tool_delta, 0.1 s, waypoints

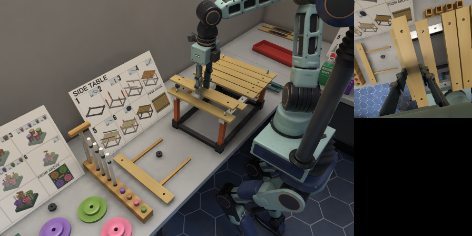R 98 622 869, -1 100 0, 63 1 77, 40. Base. Camera 880, 0 67 74, 100 0 0

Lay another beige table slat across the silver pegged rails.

R495573502499499500461 B499500500
